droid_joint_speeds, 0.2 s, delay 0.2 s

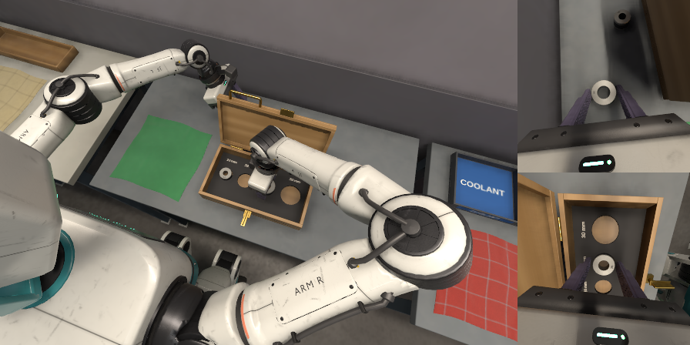R joints -48 139 36 121 -72 57 -23, 383 -226 36, 0 0 -100, -99 12 0, 62. L joints 87 0 -96 41 -65 66 -54, 601 -77 25, 1 -47 -88, -100 -2 0, 62. Torso joints 329. Base. Camera 163 -284 725, 34 13 -93, 32 -95 -1

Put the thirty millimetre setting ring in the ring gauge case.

[0.09, -0.02, 0.03, 0.01, 0.08, 0.08, -0.04, 0.48, 0.06, 0.04, 0.01, 0.06, 0.01, 0.03, 0.04, 0.63, 0.000, 0.000, 0.000, 0.00]
